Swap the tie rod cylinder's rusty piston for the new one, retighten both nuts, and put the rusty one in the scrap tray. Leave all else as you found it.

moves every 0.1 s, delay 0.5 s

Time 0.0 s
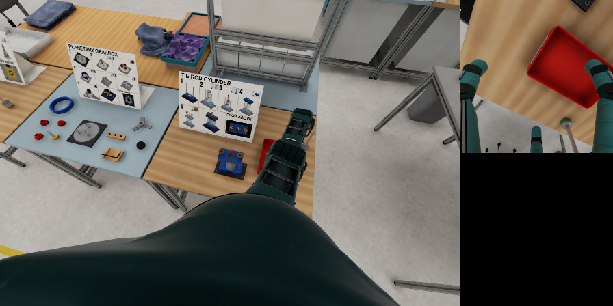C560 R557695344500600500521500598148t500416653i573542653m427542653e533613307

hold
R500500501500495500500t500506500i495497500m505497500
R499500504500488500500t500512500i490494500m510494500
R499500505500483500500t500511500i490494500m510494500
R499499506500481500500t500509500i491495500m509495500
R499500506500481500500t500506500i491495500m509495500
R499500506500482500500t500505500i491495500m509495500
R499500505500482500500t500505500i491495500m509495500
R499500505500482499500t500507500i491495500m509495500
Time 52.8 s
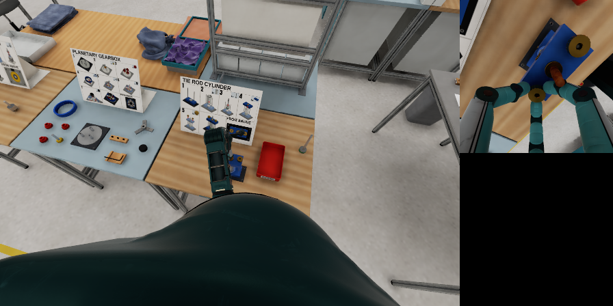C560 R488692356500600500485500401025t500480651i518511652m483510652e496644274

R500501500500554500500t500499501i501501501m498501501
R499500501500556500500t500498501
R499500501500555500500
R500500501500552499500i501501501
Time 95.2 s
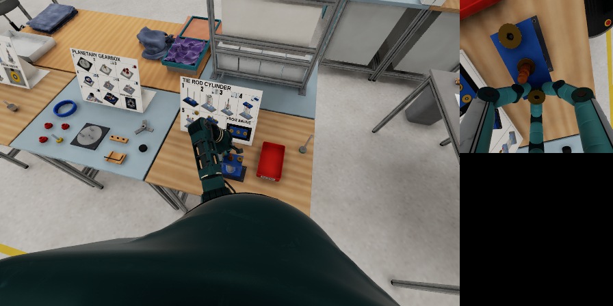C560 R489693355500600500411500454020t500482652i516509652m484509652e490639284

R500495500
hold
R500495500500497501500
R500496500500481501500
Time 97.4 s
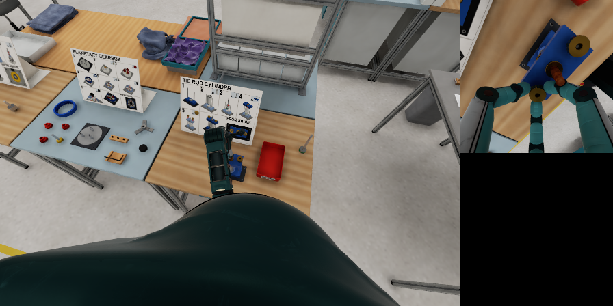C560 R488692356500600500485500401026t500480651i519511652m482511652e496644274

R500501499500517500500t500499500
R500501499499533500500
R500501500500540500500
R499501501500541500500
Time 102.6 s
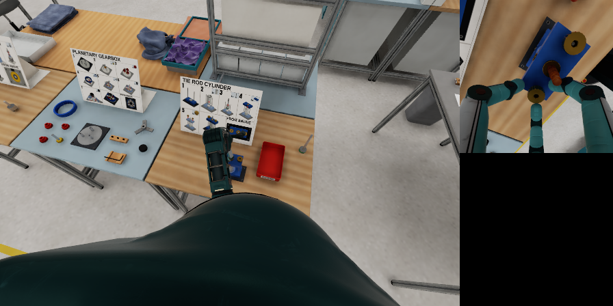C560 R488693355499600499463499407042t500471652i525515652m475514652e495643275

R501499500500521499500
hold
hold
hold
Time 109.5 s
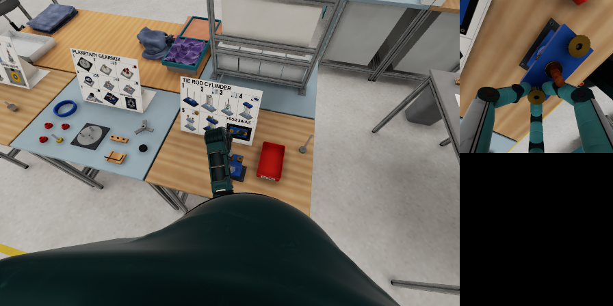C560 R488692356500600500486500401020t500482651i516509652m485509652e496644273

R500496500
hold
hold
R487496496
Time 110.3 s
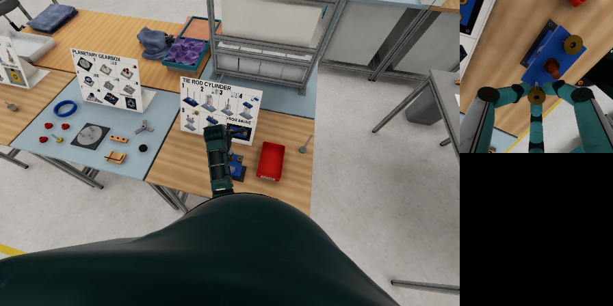C560 R488688356499600500486500401020t500482652i516509652m485509652e496644274

R474506491i481488488
R474505492
R474505492
R473505492
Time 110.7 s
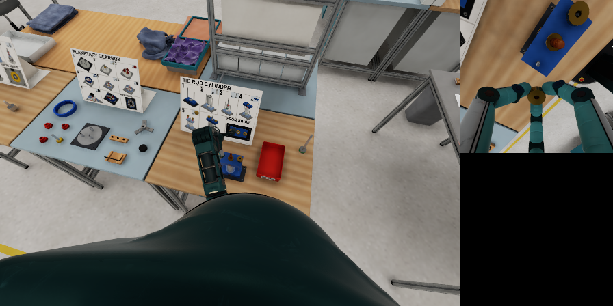C560 R477687352500600500486500401020t500482651i516509652m485509652e493644272

R473508491
R478516489
R484524487
R487528486
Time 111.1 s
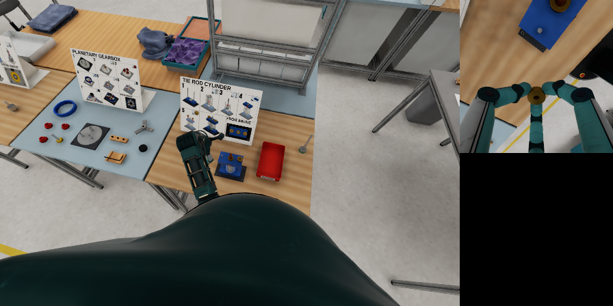C560 R467689348500600500485500401020t500482652i516509652m485509652e490644271

R489529487
R493530492
R497531496
R498530499
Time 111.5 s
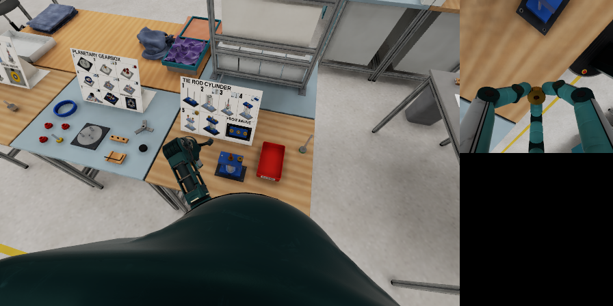C560 R456696343500600499486499401020t500482652i516509652m485509652e486644269

R499530500i481488489m518489489
R499529500i481488489m518489489
R499527499i481488489m518488489
R500517499i481488489m518488489
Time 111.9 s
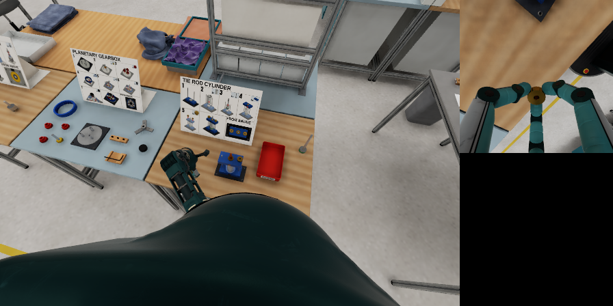C560 R452710340500600499486499401020t500482652i516509652m485509652e486645267

Ri481488489m518488489
Ri481488489m518488489
Ri481488489m518488489
Ri481487489m518488489
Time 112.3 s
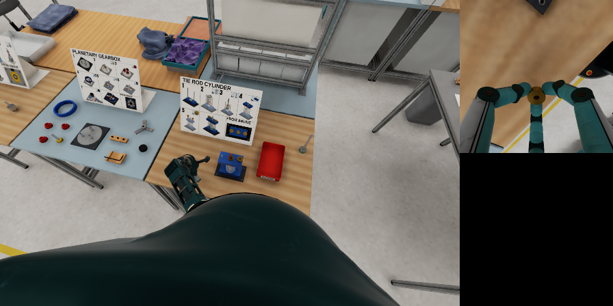C560 R452722339500600499486499401020t500482652i516509652m485509652e484644270

Ri481487489m518488489
R500502500i481487489m518488489
R500505500i481487488m518488489
R500506500i481487488m518488489
R500506500i481487488m518488489
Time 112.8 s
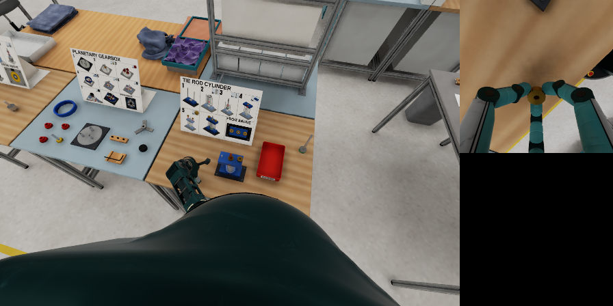C560 R452724339500600500486499401020t500482652i516509652m485509652e484644270

R499506500i481487488m518488489
R500505500i481487488m518488489
R500504500i481487488m518488489
R500504500i481487488m518488489
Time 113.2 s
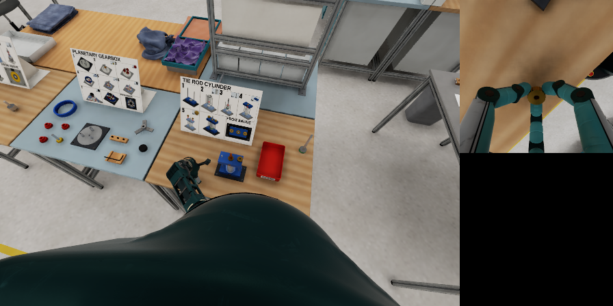C560 R452726339500600499486499401020t500482652i516509652m485509652e483643271

Ri481487488m518488489
R500501500i481487488m518488489
Ri481487488m518488489
Ri481487488m518488489
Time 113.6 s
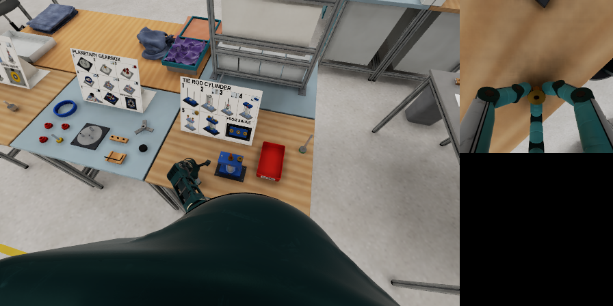C560 R452728339500600499486499401020t500482652i516509652m485509652e482643272

Ri481487488m518488489
Ri481487488m518488489
R500501500i481487488m518488489
Ri481487488m518488489
R500501500i482487488m518488489
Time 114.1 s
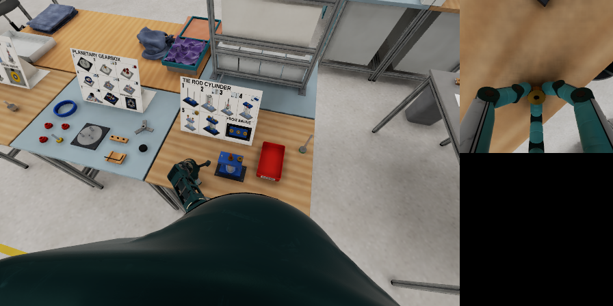C560 R452729339500600500486499401020t500482652i516509652m485509652e482642272

Ri482487488m518488489
Ri482487488m518488489
Ri482487488m518488489
Rt500507497i490493495m509494495
R500500500t500499500i499500500m501500500
Ri501500500m499500500
R501500500t500499500i501501500m499501500
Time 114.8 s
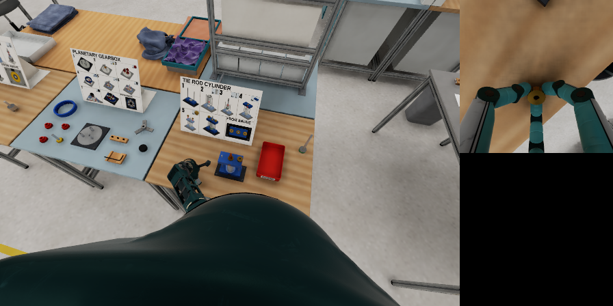C560 R452729339500600500486499401020t500482652i516509652m485509652e482642273

Rt500498500i502501500m499501500
Rt500498500i502501500m498501500
R500500500t500491500i508505500m491505500
Rt500491500i511506500m488507500
Rt500492500i510506500m488507500
R500495500i505503500m495503500
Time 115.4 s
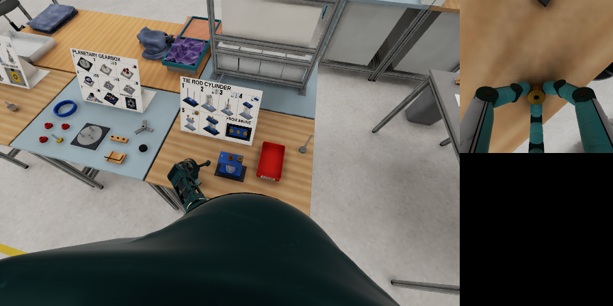C560 R452729339500600500486499401024t500480652i518510652m483510652e482642272

R500484500m499500500
R500475501i499500500m502499500
R502469502500501500500
R502466503500503500500
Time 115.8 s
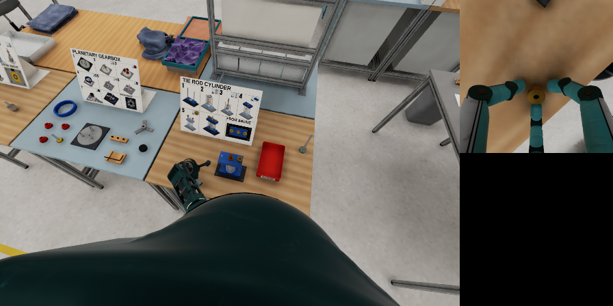C560 R452729339500600499486499401045t500470652i527515652m473516652e482642272

R502466503500503499500
R501466504500503499500
R501466504499503500500
R504467507499505500500
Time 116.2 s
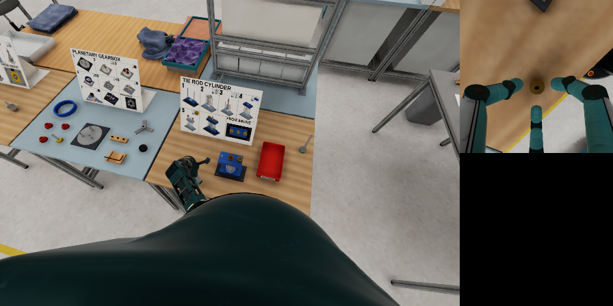C560 R452719340499600500485500401047t500469652i528516652m472516652e484644269

R511470514500511500500
R517472520500516500500
R520473522499517500500
R520472522500517500500
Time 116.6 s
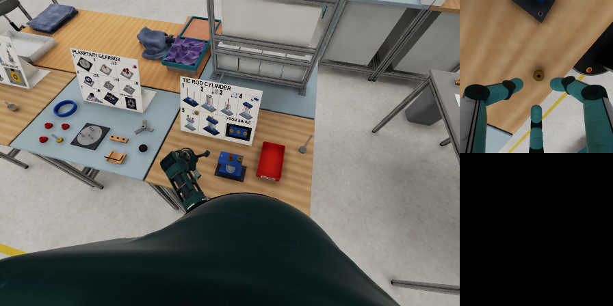C560 R453704341500600500480500402047t500469652i528516652m473516652e485644268

R521472522500517499500
R521472522500517499500
R521473522500517500500
R518477519500515500500
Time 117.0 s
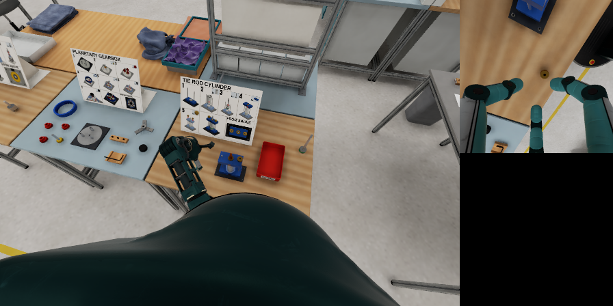C560 R459691349499600500461499408047t500469652i528516652m473516652e484642275

R509488511
R502497503500502499500
hold
hold
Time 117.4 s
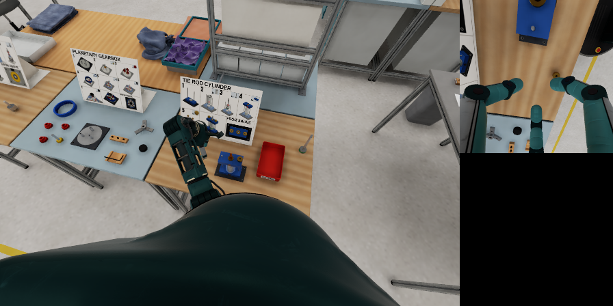C560 R467681357499600500441500419047t500469652i528516652m473516652e483638282

hold
hold
B493500500
B480500500
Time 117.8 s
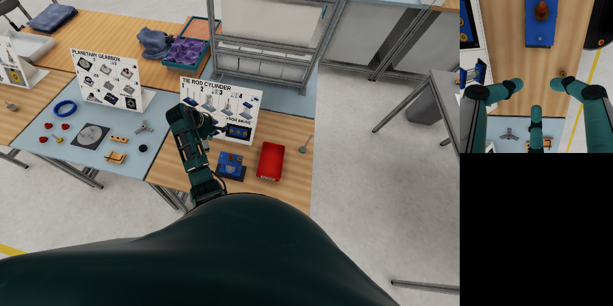C560 R470676361500600500433500426047t500469652i528516652m473516652e483635288

R500499498500500500500 B470500500
B472500500
B484500500
hold
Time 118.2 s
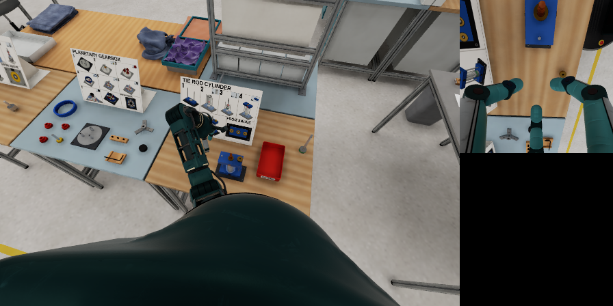C560 R470676361500600500433500426047t500469652i528516652m473516652e483635288

hold
hold
hold
hold
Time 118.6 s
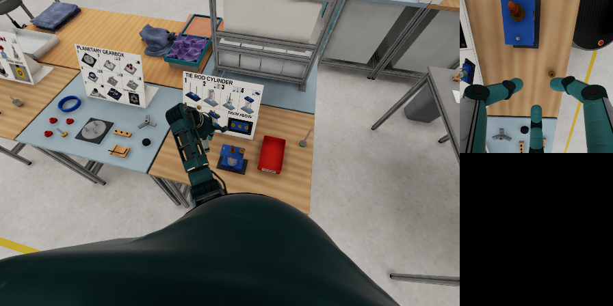C560 R471675363500600501433501426047t500469652i528516652m473516652e483635292

hold
hold
hold
hold
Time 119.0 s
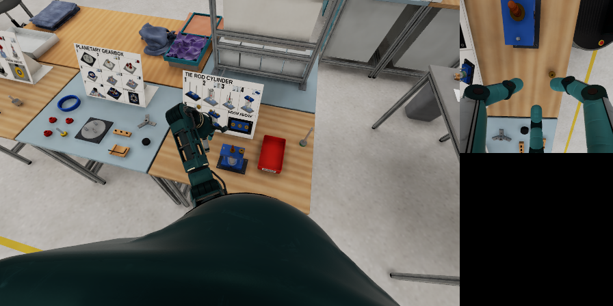C561 R470677360500600499433499426047t500469652i528516652m473516652e482635286

R513502503500507500500t500502500i498499500m502499500
R525500500500515500500t500503499i495497499m505497499
R529500499500518500500t500501500i499500500m501499500
R530500500500518500500t500503499i496498499m504498499
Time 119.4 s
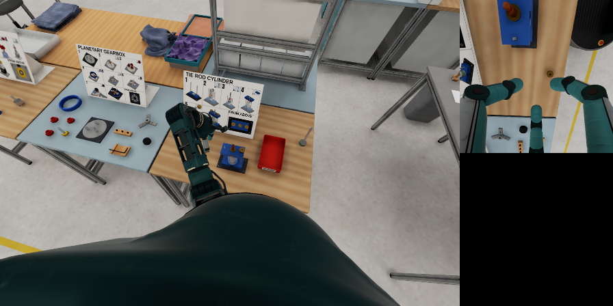C560 R471676362500600500433500426047t500469652i528516652m473516652e483635290

R530501502500517500500t500509497i490494496m511494496
R530502503500517500500t500501500i498499500m502499500
R529502502500517499500t500497502i503502502m497502502
R529501501500517499500
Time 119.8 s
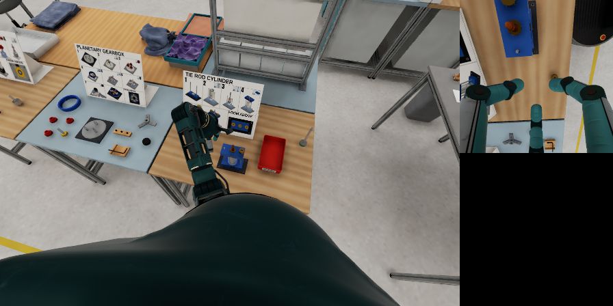C560 R478677361500600500423500436041t500471652i525514652m475514652e485635289

R529501501500518500500
R529501501500518500500t500499500m498501500
R526502501500517500500
R522503499499516500500
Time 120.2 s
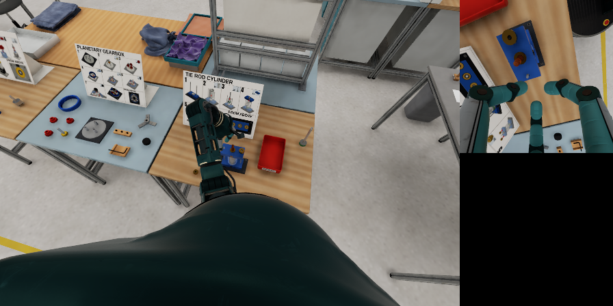C560 R492677362500600500408500461034t500474651i521512651m479512651e490634292

R519503499499516500500
R517504499500516499500
R511507499500516499500
R504509499500517500500
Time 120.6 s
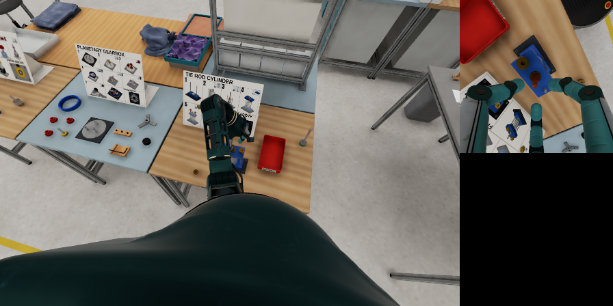C560 R503678363500600501401500484041t500471653i525514653m475514653e493633295

R500510500500518500500
R499511500500518500500
R500510500500517500500
R500510500500516500500
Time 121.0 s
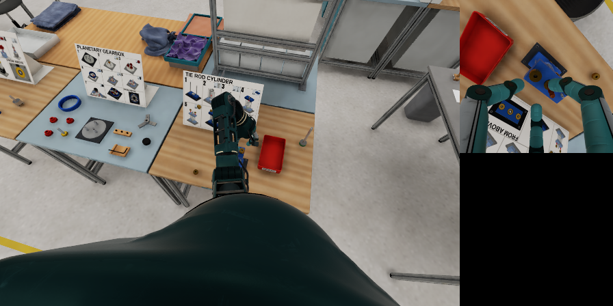C560 R511680362500600500401500511042t500471652i525514653m475515652e497630299

R500506499500510500500
hold
hold
R500500500500500500500
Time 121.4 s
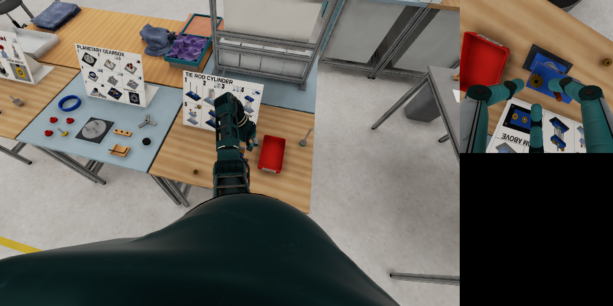C560 R511684362500600500406500534042t500471652i525514653m475515652e497627302

hold
R500501501500501500500
R500504500500507500500
R500508500500513500500
R500511500500516500500
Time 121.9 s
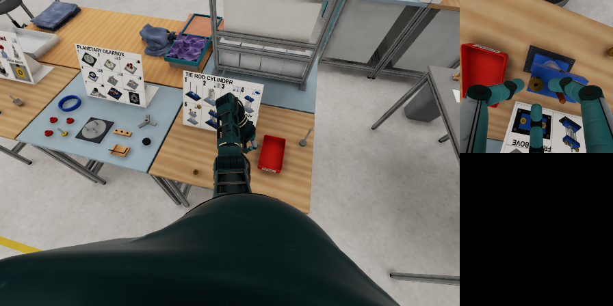C560 R511686362500600500411500546042t500471652i525514653m475515652e498625304

R500512499500517500500
R500511499500517500500
R500510499500516500500
R500506499500510501500
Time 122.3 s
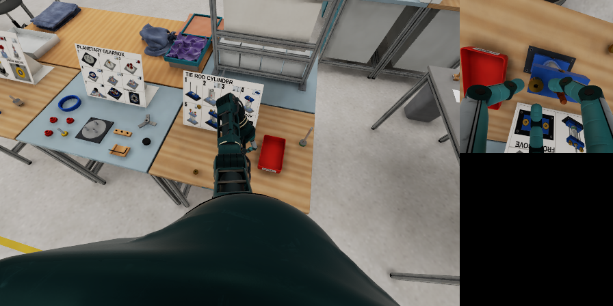C560 R511688362500600500415500552042t500471652i525514653m475515652e498624305

hold
R500500500
hold
hold
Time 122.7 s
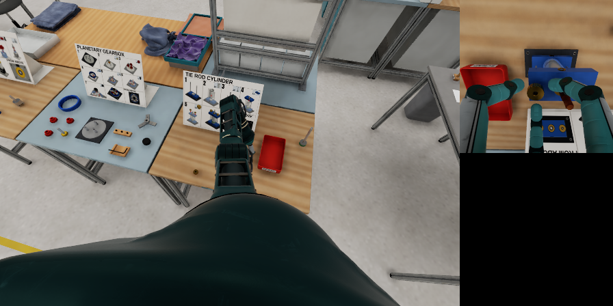C560 R511693361500600500432500574042t500471652i525514653m475515652e499617311

R500500500500501499500t500503500i497498500m502499500
Rt500508500i492496500m507496500
Rt500512500i489494500m510494500
Rt500511500i491495500m510494500
